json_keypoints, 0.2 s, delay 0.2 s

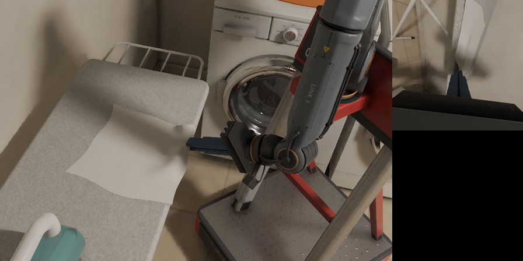R 495 -26 897, 42 -79 -44, 35 -31 89, 2. Camera 960 637 1765, -41 -57 -71, -85 52 6
{"arm": {"points": [444.0, 68.6, 950.5, 490.8, -23.0, 887.7, 498.4, -29.8, 907.0]}}

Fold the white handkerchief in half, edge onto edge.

{"arm": {"points": [466.8, 55.1, 984.3, 493.3, -24.5, 898.0, 504.7, -33.3, 911.9]}}
